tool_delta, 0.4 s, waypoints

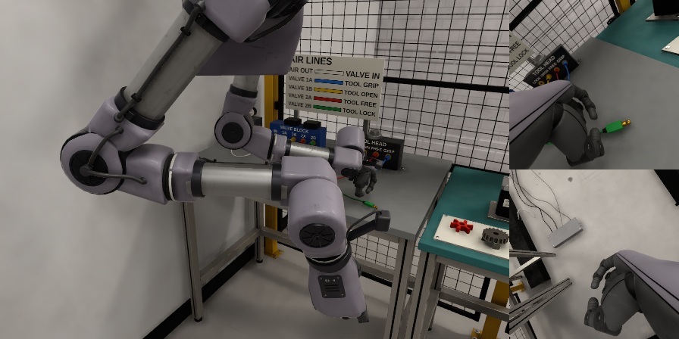R 161 437 512, 33 55 77, 6 80 -60, 5, tips 15 32 109, 22 61 109, 5 43 74, -11 40 66, -27 37 60. L 324 530 1032, -1 100 0, -60 0 -80, 5, tips 16 -32 108, 22 -61 109, 5 -43 74, -11 -40 66, -27 -38 59. Base. Camera 559, -1 39 92, 100 2 0

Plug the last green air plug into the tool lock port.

R500500500500500500499t501500500i500500500m500500499r500501500l500500500 L501502532500501499501t500501500i501499500m500500500r500500500l500500500 B500500500
